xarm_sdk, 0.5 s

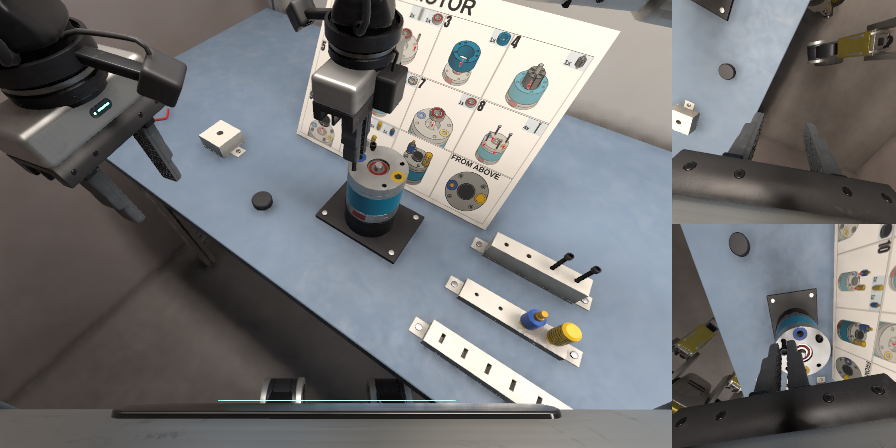R 404 -25 169, 0 0 -100, 86 -51 0, 9. L 313 199 195, 0 0 -100, -93 36 0, 50. Base. Head 0 57. Camera 110 0 444, 54 0 -84, 0 -100 0
right.set_servo_cartesian([403.6, -24.6, 169.3, -179.9, 0.1, 59.5])
right.set_gripper_position(68)
left.set_servo_cartesian([313.1, 199.0, 194.7, 179.9, -0.1, -111.2])
left.set_gripper_position(387)
base.move(0.0, 0.0, 0.0)
head.move(0.0, 57.3)

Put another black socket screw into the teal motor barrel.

right.set_servo_cartesian([404.4, -24.6, 155.8, -180.0, 0.1, 59.4])
right.set_gripper_position(0)
left.set_servo_cartesian([313.3, 198.7, 194.8, 179.9, -0.1, -111.2])
base.move(0.1, 0.0, 0.0)
head.move(0.0, 57.2)
